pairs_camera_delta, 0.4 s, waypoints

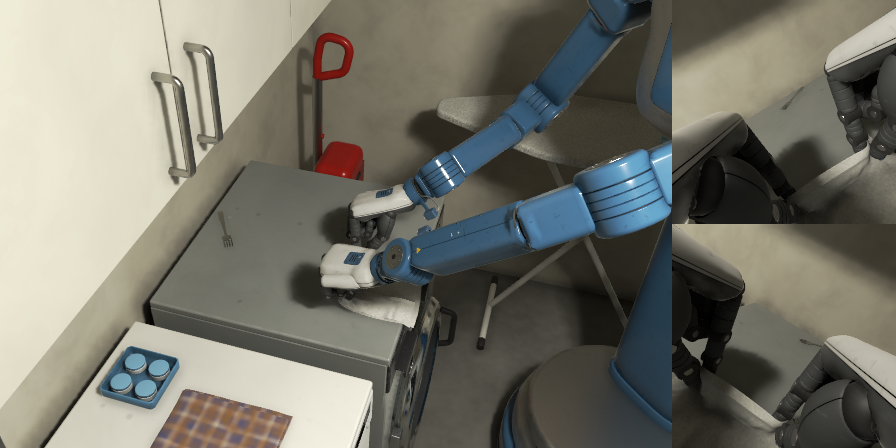R 58 71 1717, -22 83 51, -96 -27 3, 0, tips 10 57 176, 24 71 178, 9 64 89, -14 62 79, -31 60 72. L 18 146 1624, -9 57 81, 89 42 -19, 0, tips 18 -53 178, 24 -72 178, 9 -64 89, -14 -61 79, -31 -60 71. Camera 2044, 0 -77 -64

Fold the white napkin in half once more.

R: position x=-8 y=-1 z=+5 rotation rx=+0.1 ry=-0.1 rz=+0.2 grip=+1 thumb thumb_x=+14 thumb_y=+29 thumb_z=-11 index index_x=+5 index_y=-28 index_z=-13 middle middle_x=+0 middle_y=+0 middle_z=+0 ring ring_x=-1 ring_y=+0 ring_z=+0 little little_x=+1 little_y=+0 little_z=+0 | L: position x=-10 y=+0 z=+0 rotation rx=-0.7 ry=-0.9 rz=-0.4 grip=+1 thumb thumb_x=+6 thumb_y=-33 thumb_z=-13 index index_x=+5 index_y=+30 index_z=-13 middle middle_x=+0 middle_y=+0 middle_z=+0 ring ring_x=+0 ring_y=-1 ring_z=+0 little little_x=+0 little_y=+0 little_z=+0
